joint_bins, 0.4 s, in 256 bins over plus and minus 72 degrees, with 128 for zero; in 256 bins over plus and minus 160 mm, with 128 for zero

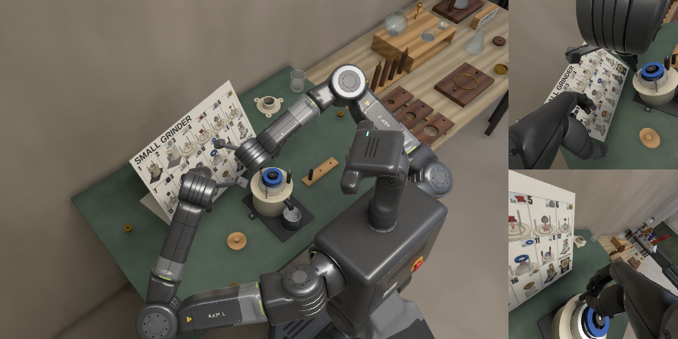R joints 122 -2 -104 94 -86 110 -31, 439 5 989, 7 -6 -100, 48 -87 9, 4, tips 14 38 124, 23 59 125, 6 55 125, -10 43 56, -22 42 51. L joints 77 59 -35 125 85 -95 29, 409 222 1051, 0 0 -100, -86 50 0, 68, tips 15 -5 124, 24 -88 125, 6 -88 125, -10 -40 66, -21 -39 60. Torso joints 229. Base. Camera -160 529 2078, 44 -37 -82, -65 -76 -1

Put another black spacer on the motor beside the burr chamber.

119 128 130 130 120 131 132 0 128 128 128 128 128 128 128 128 128 128 128 128 128 128 128 128 128 128 128 128 128 128 181 128 128 128 128 128 128 128 128 128 128 128 128 128 128 128 128 128 128 128
